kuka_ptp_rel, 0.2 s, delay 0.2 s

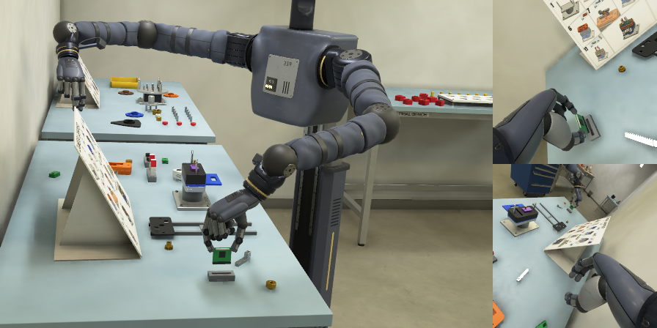R joints 97 61 -96 70 126 -74 -65, 578 -372 1088, 0 0 -100, 35 94 0, 27, tips 15 25 124, 24 68 126, 6 68 125, -10 40 66, -21 39 60. L joints 68 52 -76 61 99 -47 -31, 661 381 927, 0 0 -100, -86 52 0, 21, tips 15 -22 124, 15 -72 125, 6 -45 63, -10 -42 56, -22 -42 51. Torso joints 755. Base. Camera 1601 1382 1490, -68 -69 -27, -72 69 8

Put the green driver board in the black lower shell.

R: PTP_REL {A1 -0.11, A2 -0.05, A3 -0.03, A4 -0.02, A5 -0.01, A6 0.11, A7 -0.04}
L: PTP_REL {A1 5.09, A2 1.48, A3 0.38, A4 3.08, A5 -1.08, A6 -5.10, A7 3.67}
L: GRIP(5.9)
SET_torso({t1 1.0})
